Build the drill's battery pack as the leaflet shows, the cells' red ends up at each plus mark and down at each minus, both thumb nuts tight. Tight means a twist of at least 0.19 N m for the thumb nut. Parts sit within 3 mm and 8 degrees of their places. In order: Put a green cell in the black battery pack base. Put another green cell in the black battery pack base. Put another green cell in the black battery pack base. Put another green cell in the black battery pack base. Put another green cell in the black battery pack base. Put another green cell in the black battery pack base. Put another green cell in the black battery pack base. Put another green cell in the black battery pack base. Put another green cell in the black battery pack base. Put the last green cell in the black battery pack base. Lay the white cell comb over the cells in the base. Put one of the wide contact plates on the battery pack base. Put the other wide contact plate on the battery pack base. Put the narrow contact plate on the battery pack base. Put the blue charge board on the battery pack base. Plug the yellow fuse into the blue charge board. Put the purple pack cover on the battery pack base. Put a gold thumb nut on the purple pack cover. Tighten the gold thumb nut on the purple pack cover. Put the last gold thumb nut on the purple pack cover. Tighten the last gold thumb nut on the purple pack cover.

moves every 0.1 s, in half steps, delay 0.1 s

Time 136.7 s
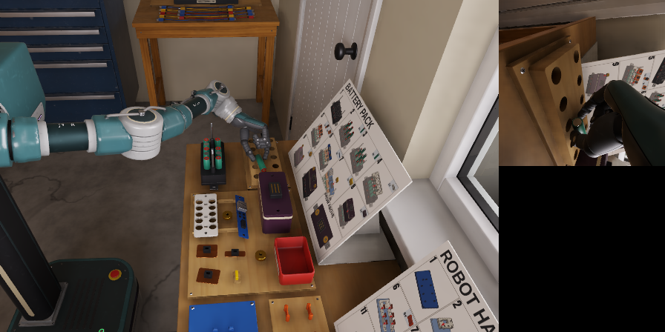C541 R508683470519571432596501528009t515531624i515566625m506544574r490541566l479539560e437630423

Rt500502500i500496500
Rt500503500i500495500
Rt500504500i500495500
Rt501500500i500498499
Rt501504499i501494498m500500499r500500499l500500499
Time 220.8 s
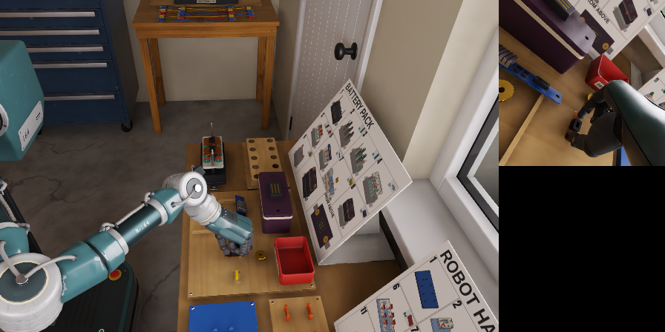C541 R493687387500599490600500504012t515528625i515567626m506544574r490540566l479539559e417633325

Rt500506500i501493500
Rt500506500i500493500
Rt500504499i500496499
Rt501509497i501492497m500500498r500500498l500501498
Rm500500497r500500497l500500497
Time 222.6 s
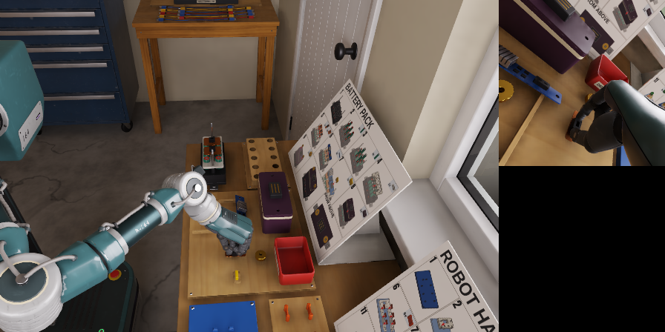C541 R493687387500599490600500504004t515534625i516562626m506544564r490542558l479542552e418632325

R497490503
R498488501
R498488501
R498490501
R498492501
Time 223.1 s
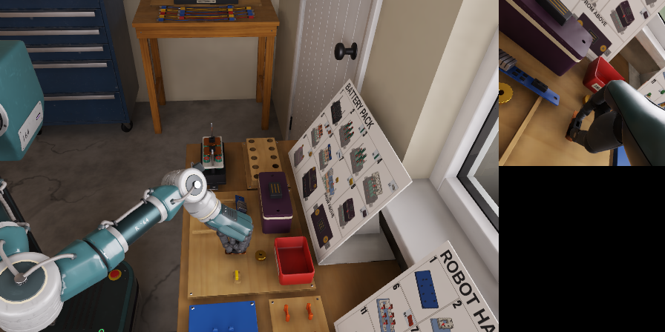C541 R493684387500599490600500504004t515534625i516562626m506544564r490542558l479542552e418632325

R498494501
hold
hold
R499498503
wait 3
R497492503
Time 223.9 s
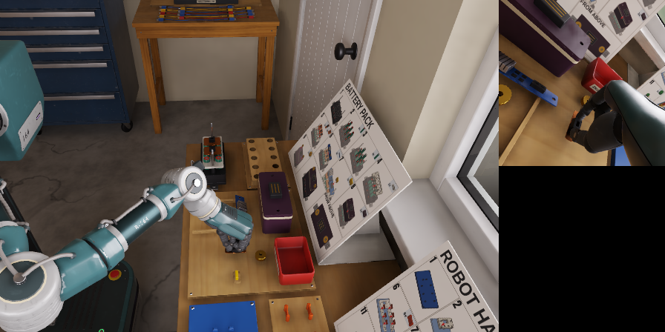C541 R493684387500599490600500504004t515534625i516562626m506544564r490542558l479542552e418631325

R496486508
R497478510
R498474511
R498468513
R498462518
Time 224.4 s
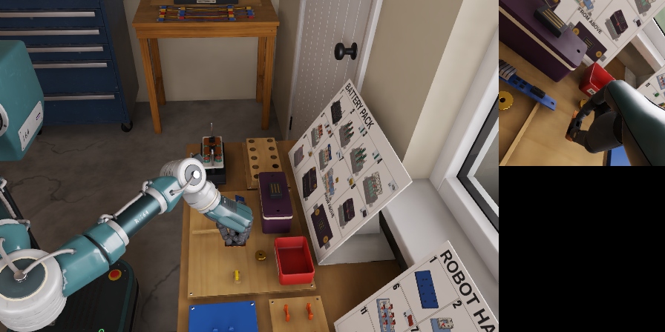C541 R493678389500599490600500504004t515534625i516562626m506544564r490542558l479542552e419630325

R497454520
R493446522
R491442529
R492442537
R490448548e528480526
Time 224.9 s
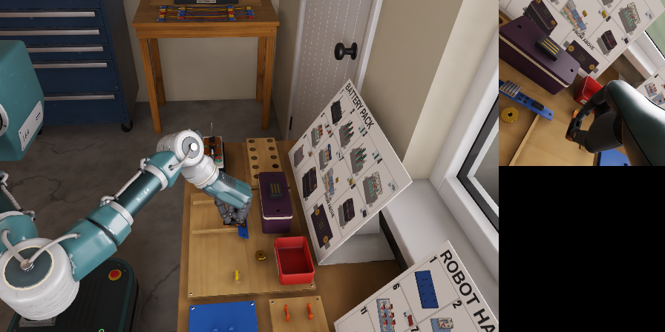C541 R492664396500599490600500504004t515534625i516562626m506544564r490542558l479542552e424626329

R485458554
R481472560
R480480562500498500500
R479488565
R478494568499498498500
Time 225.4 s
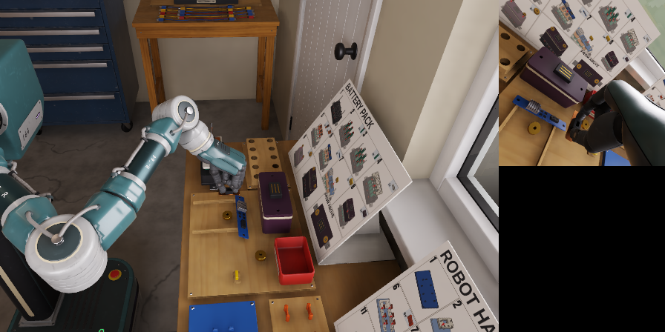C541 R488656412500599490600500505004t515534625i516562626m506544564r490542558l479542552e433624339

R479498571e530500549
R479500571
R478500568
R478500568500498500500
R478500568
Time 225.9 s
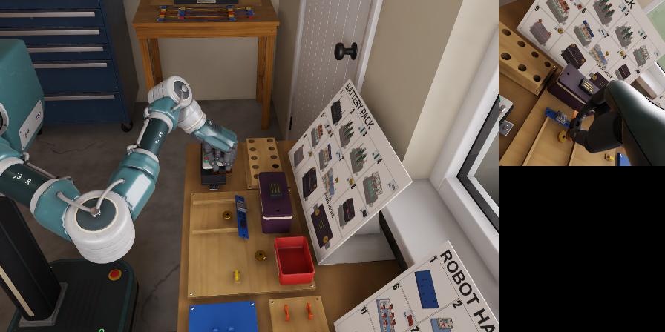C541 R482656430501599490600500506004t515534625i516562626m506544564r490542558l479542552e440625354

R478500568e520498556
R478498568499498498500t502510497
R476498568
R476500568
R477504561
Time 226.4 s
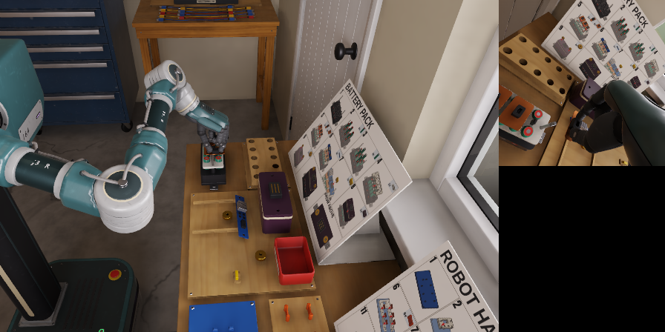C541 R477656449502599489600499507004t516534625i516562626m506544564r490542558l479542552e445625371

R482516549499498498500
R485528535
R492532520500500500500
R498534507e499512503
R501530502
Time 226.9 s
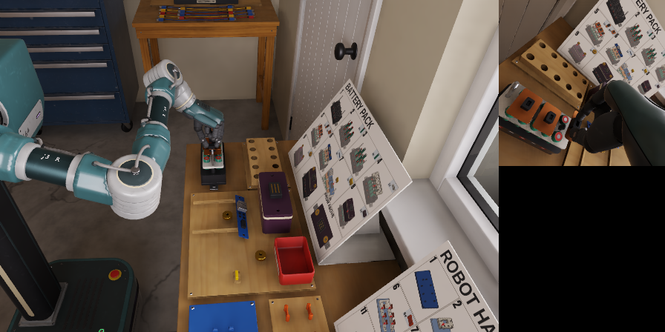C541 R474663457502599489600499507004t516534625i516562626m506544564r490542558l479542552e446628378

R501522502
R499514503
R497508503
hold
hold
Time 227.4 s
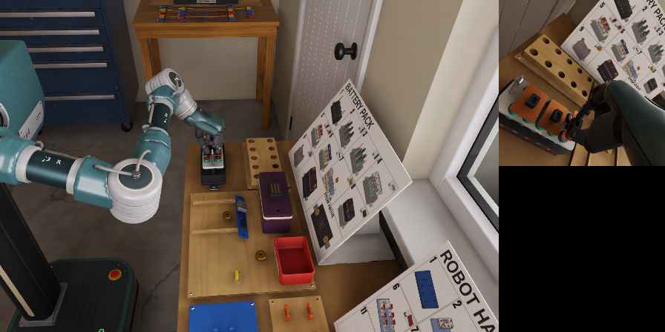C541 R474667457502599489600499507004t516534625i516562626m506544564r490542558l479542552e445630377

R498500501
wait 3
R498500501500498500500
R497500499500494500500
R499500498500492500500
R500502500
hold
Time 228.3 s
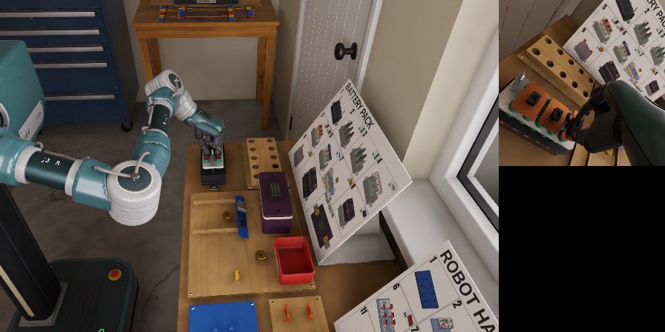C541 R474668456502599489599499511004t516534625i516562626m506544564r490542558l479542552e445630376

R496502501
R496502501
hold
R499502503
R499504503
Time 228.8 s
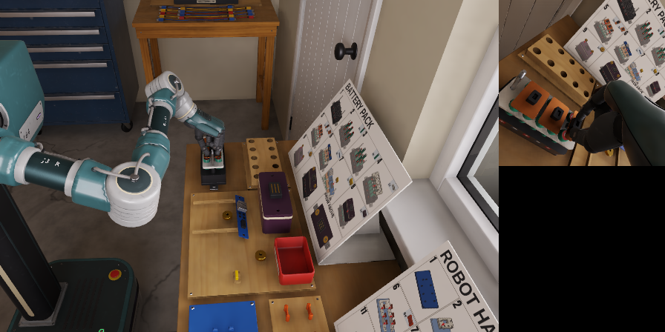C541 R474668456502599489599499511004t516534625i516562626m506544564r490542558l479542552e445631376

R498504501
R498504501
R498504501
R499504503
R499504503
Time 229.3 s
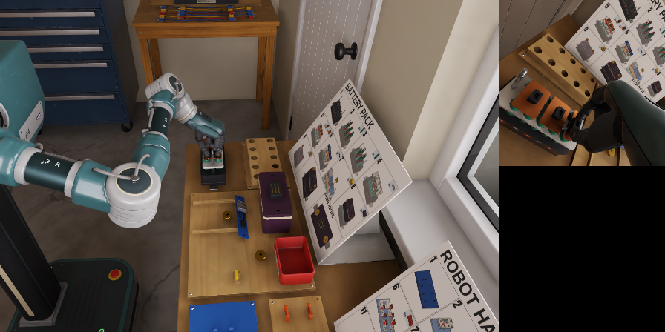C541 R474670456502599489599499511004t516534625i516562626m506544564r490542558l479542552e445632376

R498502501
hold
R498502501t500510497i501489497
hold
hold
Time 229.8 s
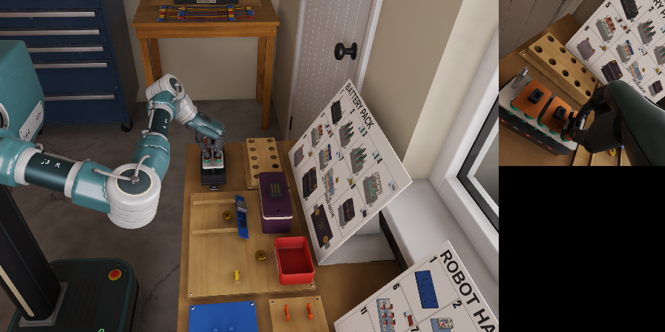C541 R474670456502599489599499511004t516534625i516562626m506544564r490542558l479542552e445632376

R498500501
R498502501
hold
hold
R498500501
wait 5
Rt500505499i501495499
Rt499500500i500499500
Rt500499500i500501500
R499500503t500498500i500502500
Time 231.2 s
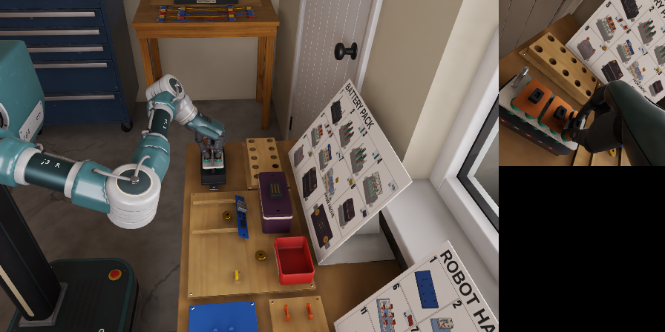C541 R474670456503599489599499511006t516532625i516563626m506544564r490542558l479542552e445632376

Rt500498500
Rt500497500i499503500
Rt500495499i499504499m500499503r500500502l500499502
Rm500497504l500500503
Rt499497499i499501499m500500507r500498506l500498505
R496498501t499500500i500499500m500500505r500499505l500499503
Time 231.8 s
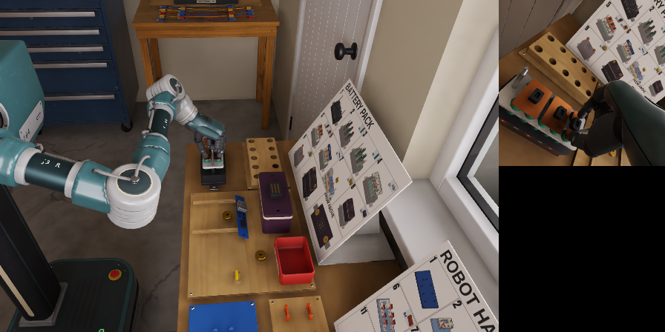C541 R474671456502599489599499511012t516527624i515567625m506542567r490542560l478541555e445632376

Ri500498500r500499505
R499498503m500500502r500500502l500500502
R499498503m500500502r500500502
Rm500500502
hold
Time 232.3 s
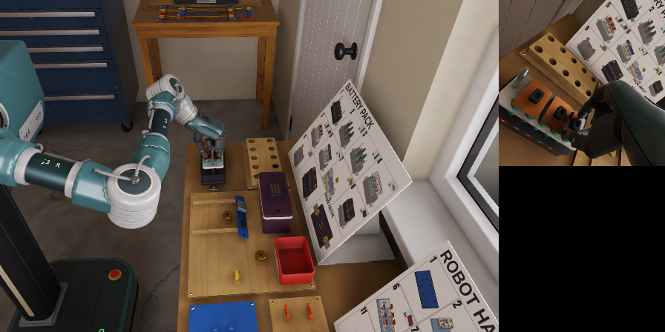C541 R474670456502599489599499511011t515528624i515566625m507543573r490540566l478540559e445632376

R498498501m500501502l501499501
hold
R499494503
R499488503
R498478501
R498468501
R499460498
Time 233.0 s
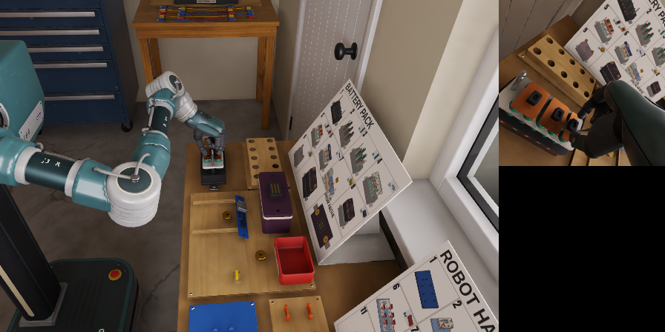C541 R474667456503599489599499511012t515528624i515566625m507544574r490540566l479539560e445630376

R501458496
R503462490
R502470489
R503480490
R501488496
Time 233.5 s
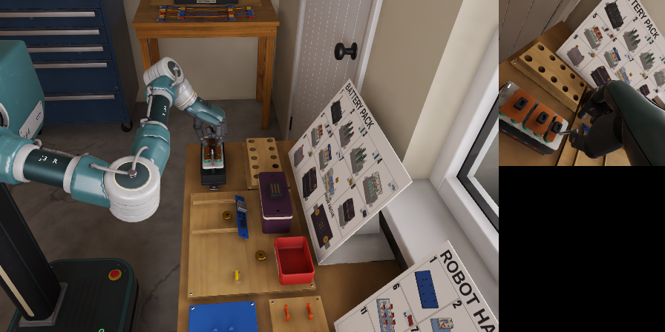C541 R475657454503599489599499511012t515528624i515566625m507544574r490540566l479539560e446626374

R499494498
hold
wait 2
Rt500499501i500502501
Rt500491502i500512502m499501511
Rt500477502i502525502m498509532
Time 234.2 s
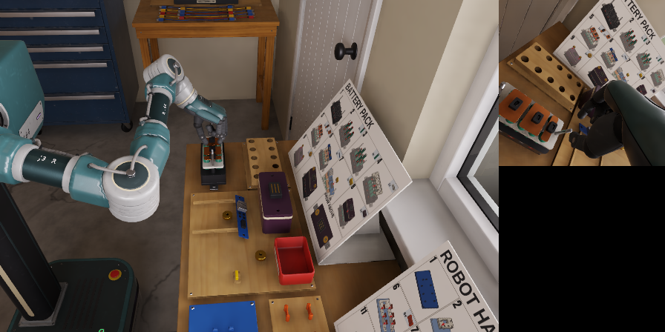C541 R476656453502599489599499511013t515527625i515567626m507543575r490540566l479539560e446626374

Rt500467499i506533499m497542547
Rt500469497i506526497m498555538
Ri507516497m502552519
Ri504507498
Rm502512500
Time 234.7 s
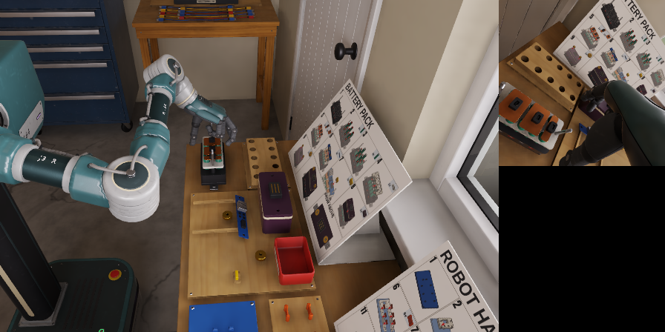C541 R476656453502599489599499511096t515490624i523604625m505599626r490540566l479539560e446626374

hold
hold
R505502492t500504501i500495501m500494500
R513502478503500501500t500510501i500489501m500488500
R521504465505502502500t500513501i500488501m500488500
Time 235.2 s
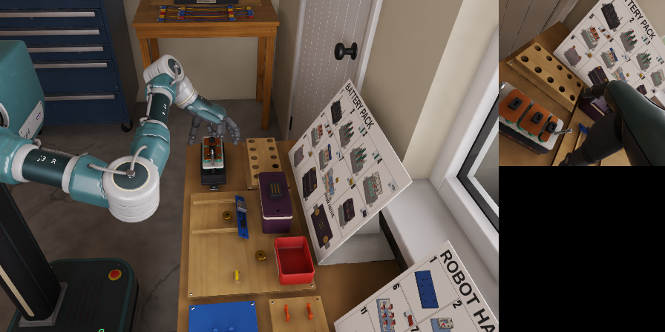C541 R477657452502599489599499512096t515490624i524603625m506603625r490540566l479539560e446626371

R528506454507502502500t500513500i500488500m500488500e488502449
R537510442507500502500t500511500i500489500m500488500
R544512433508500504500t500512500i500489500m500488500
R544516429510502505500t500514500i500488500m500488500
R543524431510502503500t500512500i500488500m500488500
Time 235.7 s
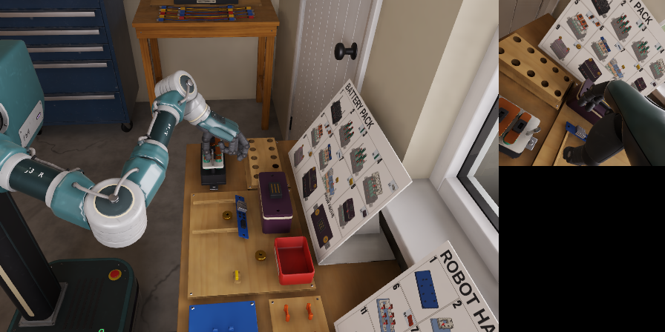C541 R487659437499600496599501511059t515510624i524584626m506583625r490540566l479539560e440628355

R537540442t500510500i500489500m500493500
R526556454503500501500t500502500i500495500m500495500
R518564468t500502500i500497500m500497500e480520473
R513560476i500498500m500498500
R507550489499500498500t500506499i500496499m500497499r500500498l500500498
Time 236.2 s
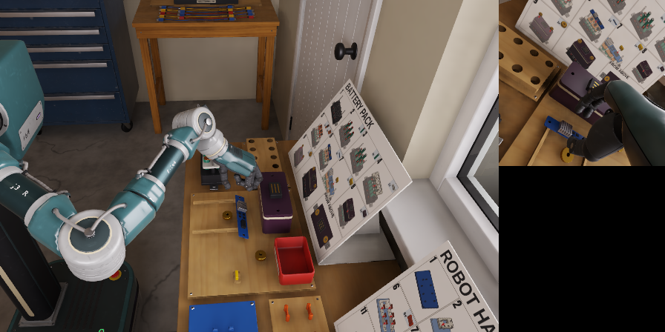C541 R495673423497600500599503510037t515520625i524572626m506572625r490540566l479539560e434633346

R503540497t500501500i500499500m500499500r500499500l500501500
R500524500t500501500i500501500r500500501l500500501
R501514502r500500501l500500501
hold
hold
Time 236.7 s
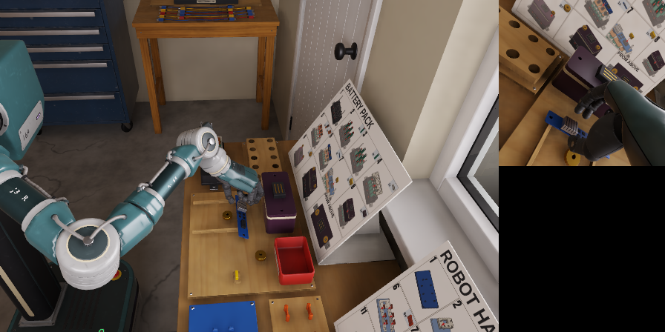C541 R496681422498600500599502510034t515522624i524571625m506571625r490540566l479539560e433637346

Rm501501500
hold
Rm500501500
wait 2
R496500501
hold
R497504503
R497508503
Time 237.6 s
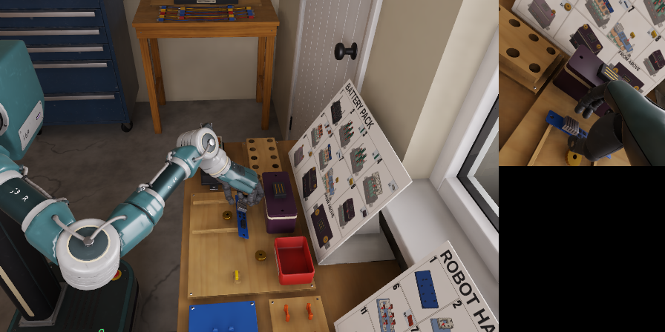C541 R496681422498600500599502510034t515522624i524571625m506572625r490540566l479539560e433637346

R497510503
R497508503
R497510503
R497510503
R499510503
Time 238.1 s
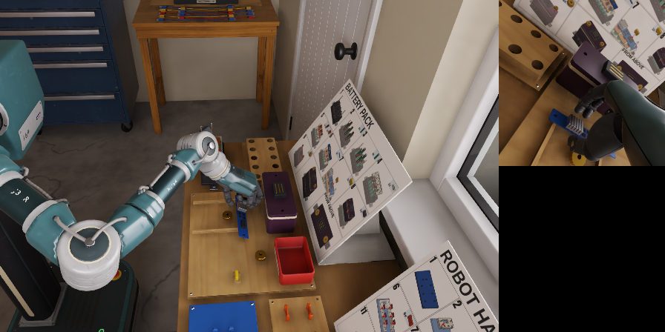C541 R495684423498600500599502510034t515522624i524571625m506572625r490540566l479539560e433638346

R498508501
R498508501
R498506501
hold
R499502503
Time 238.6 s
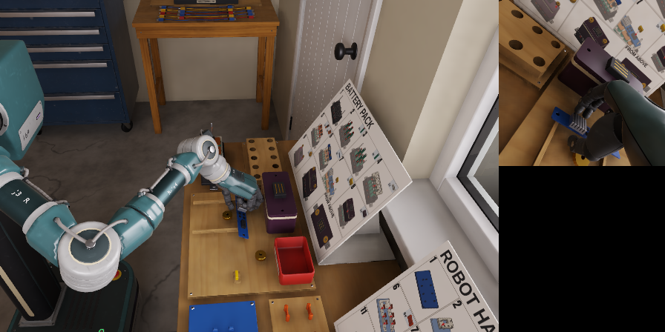C541 R496686422498600500599502510034t515522624i524571625m506572625r490540566l479539560e432639346

hold
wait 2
Rt500505500i500495500m500495500
hold
Rt500505500i500495500m500495500
R498498501t500501500i500495500m500494500
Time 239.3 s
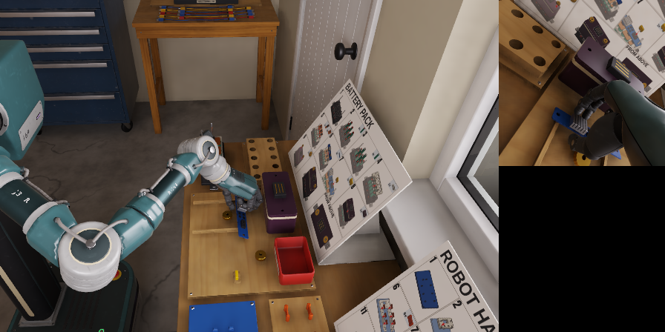C541 R496687423498600500599502510027t515526624i524568626m506568626r490540566l479539560e432639346

Rt500503499i500498499m500498499
Rt501508498i499497499m500497498r500500498l500500498
Rt501513497i499497499m500497498r500500497l501500497
Rt501511497i499496499
Ri500495499m500495499r500500497l501501497
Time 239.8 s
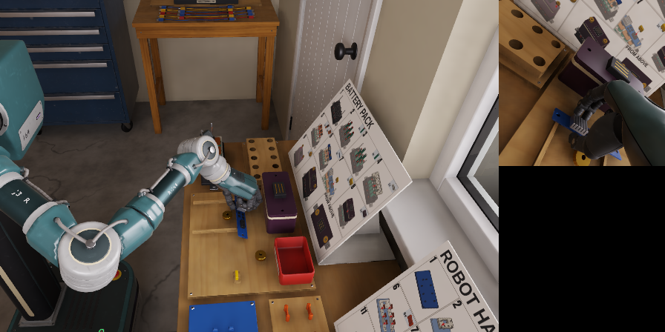C541 R496686423498600500599502510025t515527624i523567625m506567625r490540564l479539557e432639346

Rt501509498i500494498r500500497
Rm500494498l500500498
Rr500500497l500500498
hold
R498496501i499495499m499495498r500500497l500501498
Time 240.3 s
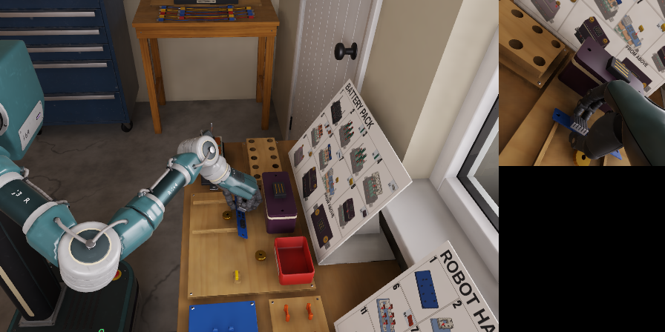C541 R496687422498600500599502510024t515527624i524566625m507566625r490540560l479540554e432639346

R498494501
R496490501
R494484502r500501498l500501498
R494480502
R494480502
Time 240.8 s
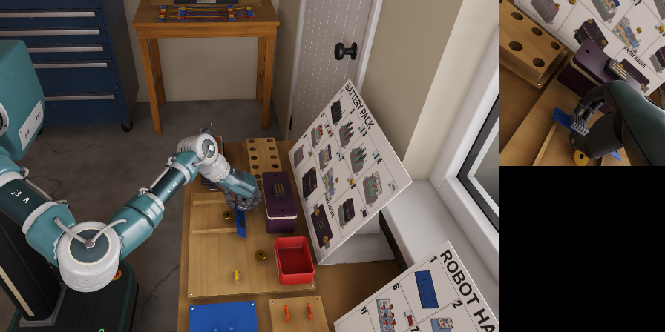C541 R495684422498600500599502510024t515527624i524566625m506566625r491540557l478541552e432638346

R496482501r499502499
R496486501
R496490501
R496492501
R496494501
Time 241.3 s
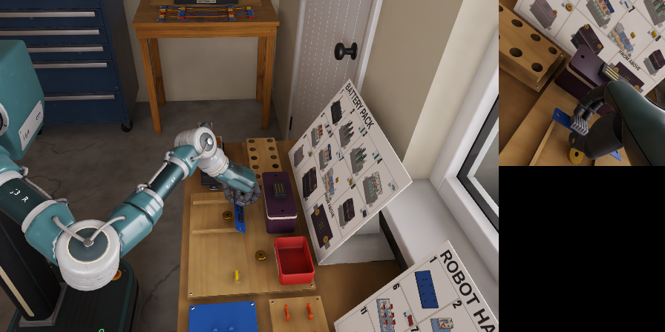C541 R495680422498600500599502510024t515527624i524566625m506566625r490542556l478542551e433637346

hold
hold
R497494503
R495488504499500498500
R493482505501500496500e502490495
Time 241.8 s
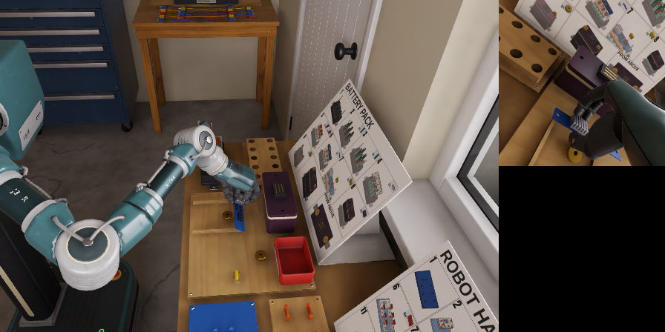C541 R494679423498600500599502510024t515527624i524566625m506566625r490542556l478542551e433637346

R493476505500500494500
R490470508500500494500
R489466510500500494500
R488462513501500491500
R488456515500500489500
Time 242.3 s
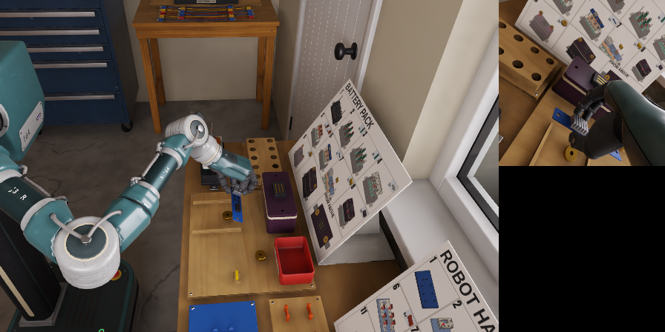C541 R492671425505600501599495510024t515527624i524566625m506566625r490542556l478542551e434634345

R485450518500500489500
R482446521500500489500t500510498r500501500
R478450527500500487500
R475456532500500487500e512484517
R478466538502500487500
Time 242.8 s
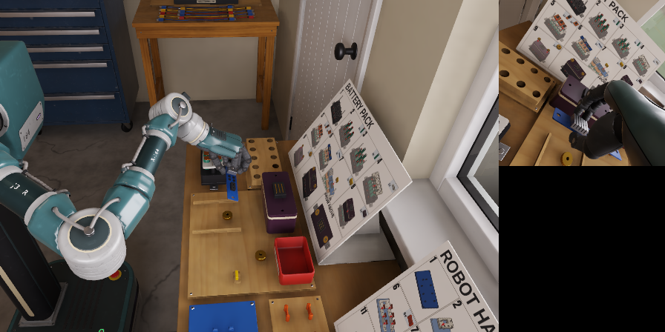C541 R488659430515599501598485510024t515527624i524566625m506566625r490543556l478542551e436631347

R478476540502500487500
R479488542500500487500
R480490545501500485500
R479494548501500485500
R476498551501500485500e515504541
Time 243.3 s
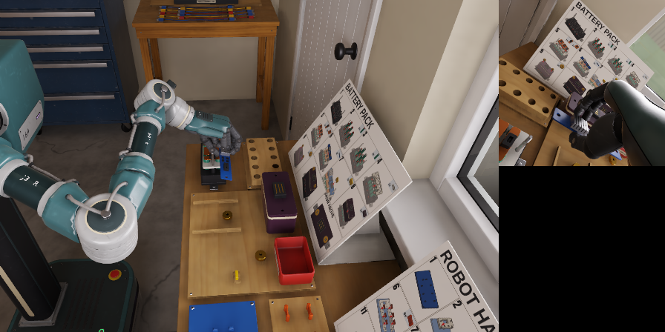C541 R483654442529596502595471509024t515527624i524566625m506566625r490543556l478542551e440631357

R475500556499498485500
R474500558500498487500
R474500558502500487500
R474500558501500485500
R476500558501500485500e508504559
